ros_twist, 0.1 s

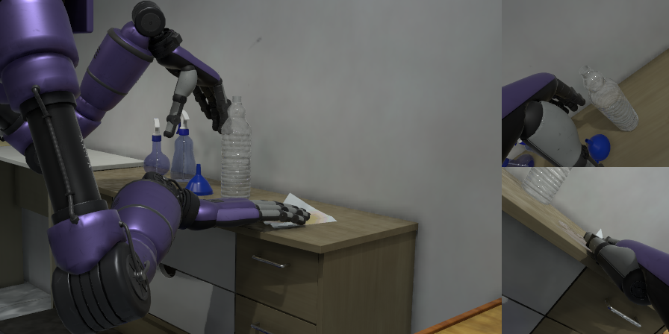R 659 -245 650, 46 -6 -89, 88 -10 46, 52, tips 97 182 131, 47 251 169, 8 268 178, -30 254 171, -70 215 149. L 759 84 952, 0 0 -100, -100 0 0, 168, tips 26 18 216, 37 -182 218, 7 -183 219, -22 -184 213, -49 -181 180. Camera -409 -1448 1123, 66 74 -14, 75 -66 2

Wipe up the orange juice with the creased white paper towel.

right_twist: {linear: {x: 0.001, y: -0.170, z: 0.011}, angular: {x: 0.00, y: 0.00, z: 0.00}}
right_gripper: {position: 0.050}
right_thumb: {thumb_x: 0.000, thumb_y: 0.000, thumb_z: 0.000}
right_index: {index_x: 0.000, index_y: 0.000, index_z: 0.000}
right_middle: {middle_x: 0.000, middle_y: 0.000, middle_z: 0.000}
right_ring: {ring_x: 0.000, ring_y: 0.000, ring_z: 0.000}
right_little: {little_x: 0.000, little_y: 0.000, little_z: 0.000}
left_twist: {linear: {x: 0.000, y: 0.000, z: 0.000}, angular: {x: 0.00, y: 0.00, z: 0.00}}
left_gripper: {position: 0.168}
left_thumb: {thumb_x: 0.000, thumb_y: 0.000, thumb_z: 0.000}
left_index: {index_x: 0.000, index_y: 0.000, index_z: 0.000}
left_middle: {middle_x: 0.000, middle_y: 0.000, middle_z: 0.000}
left_ring: {ring_x: 0.000, ring_y: 0.000, ring_z: 0.000}
left_little: {little_x: 0.000, little_y: 0.000, little_z: 0.000}
